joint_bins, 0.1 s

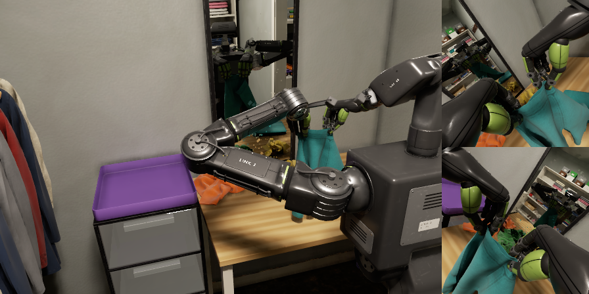R joints 114 36 -82 128 69 -70 78, 408 3 1161, 22 25 -94, 86 40 31, 0, tips 15 40 124, 22 55 126, 3 53 126, -13 47 122, -28 49 110. L joints 109 56 -75 133 77 -67 62, 407 90 1164, 21 -26 -94, -86 40 -31, 0, tips 15 -41 124, 21 -55 126, 4 -55 125, -12 -49 122, -27 -51 109. Torso joints 407. Base. Camera -554 576 1580, 90 -18 -40, -23 -97 -6

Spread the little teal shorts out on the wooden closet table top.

128 129 128 128 128 128 128 0 128 128 128 128 128 128 128 128 128 128 128 128 128 128 128 128 127 128 128 128 128 128 0 128 128 128 128 128 128 128 128 128 128 128 128 128 128 128 128 124 148 128
